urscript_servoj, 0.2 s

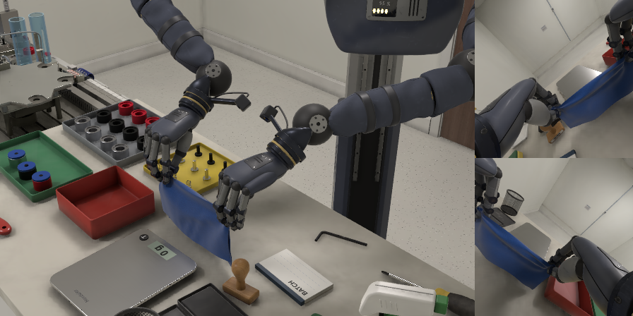R joints 56 91 -100 131 -5 -70 118, 404 -455 113, 29 -18 -94, 74 -58 34, 0, tips 14 39 125, 21 51 126, 5 51 125, -13 47 122, -27 49 110. L joints 66 -17 -91 54 -142 29 -143, 537 -325 115, 17 -30 -94, -55 76 -34, 0, tips 15 -38 124, 21 -51 126, 5 -50 124, -13 -47 121, -28 -49 110. Torso joints 841. Camera 1474 -232 788, -86 -7 -51, -7 100 -1
servoj([0.9828, 1.5935, -1.7418, 2.2922, -0.0807, -1.2155, 2.0555]) # right
rq_move(255) # right
set_thumb([0.014, 0.039, 0.125]) # right
set_index([0.021, 0.051, 0.126]) # right
set_middle([0.005, 0.051, 0.125]) # right
set_ring([-0.013, 0.047, 0.122]) # right
set_little([-0.027, 0.049, 0.110]) # right
servoj([1.1472, -0.2957, -1.5810, 0.9471, -2.4750, 0.5089, -2.4875]) # left
rq_move(255) # left
set_thumb([0.015, -0.038, 0.124]) # left
set_index([0.021, -0.051, 0.126]) # left
set_middle([0.005, -0.050, 0.124]) # left
set_ring([-0.013, -0.047, 0.121]) # left
set_little([-0.028, -0.049, 0.110]) # left
set_torso([0.841])

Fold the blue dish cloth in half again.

servoj([0.9582, 1.5742, -1.7611, 2.3084, -0.1185, -1.2546, 2.0885]) # right
set_thumb([0.017, 0.063, 0.115]) # right
set_index([0.020, 0.038, 0.120]) # right
set_middle([0.005, 0.046, 0.122]) # right
servoj([1.1228, -0.2573, -1.5812, 1.0093, -2.5289, 0.5262, -2.4496]) # left
set_thumb([0.018, -0.059, 0.116]) # left
set_index([0.020, -0.037, 0.120]) # left
set_middle([0.005, -0.046, 0.122]) # left
set_little([-0.027, -0.049, 0.110]) # left
